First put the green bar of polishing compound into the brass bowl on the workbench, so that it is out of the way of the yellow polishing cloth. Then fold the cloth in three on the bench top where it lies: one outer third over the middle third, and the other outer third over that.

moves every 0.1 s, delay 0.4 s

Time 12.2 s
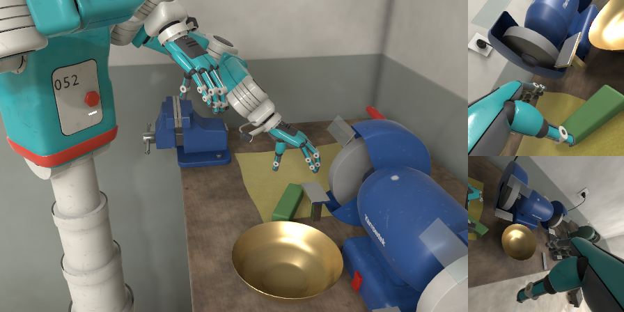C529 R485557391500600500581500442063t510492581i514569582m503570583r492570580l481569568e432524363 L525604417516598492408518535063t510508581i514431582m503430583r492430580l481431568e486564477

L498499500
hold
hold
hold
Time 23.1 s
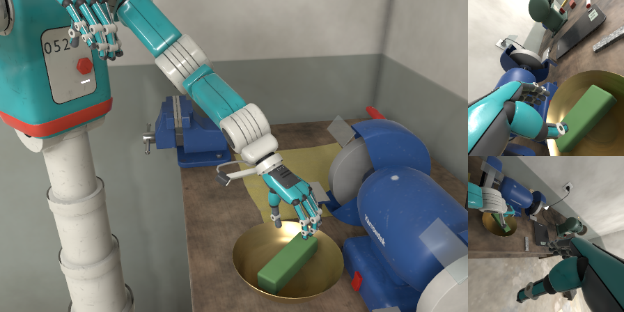C529 R456531371500600500581500442063t510492581i514569582m503570583r492570580l481569568e405514347 L518597369515598485432521570042t510495582i514443583m502443582r492443581l482442572e473553431

hold
hold
L497499513500497501500t500495500i500502500m500501500r500501500l500501500
L495501524500493502500t501488499i500506500m500503500r500504500l500503500
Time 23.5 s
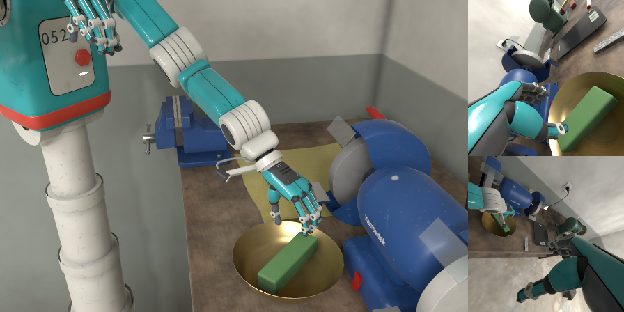C529 R455531371500600500581500442063t510492581i514569582m503570583r492570580l481569568e405514347 L518597369515598485432521570042t510495582i514443583m502443582r492443581l482442572e472552430

L493502538500488502500t500494500i500503500m500502500
L493504548500485503500t501484497i500509499m500506499r500505500l500504500
L493505552501484503500t500499500i500502500m500501500
L493505551501484503500t500489498i500507499m500504500r500504500l500504500
L493505551501483503500t499506502i500500501m500504501
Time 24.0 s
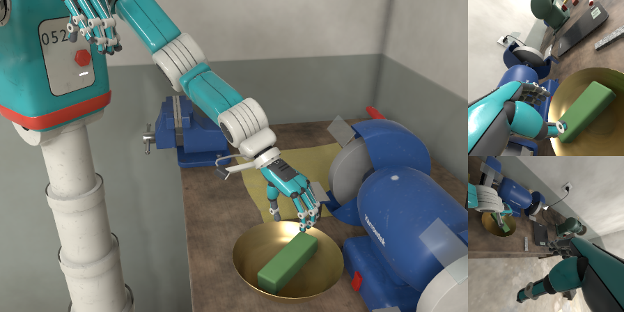C529 R455531371500600500581500442063t510492581i514569582m503570583r492570580l481569568e405514347 L517598375514598486427520565033t510489582i514447583m502444582r492445581l482444572e471560440

L493505551500483503500t500496499i500504499m500502500
L493505551500483503500t500507501i500498500m500502500
L493506551501484503500
L493506551501484503500
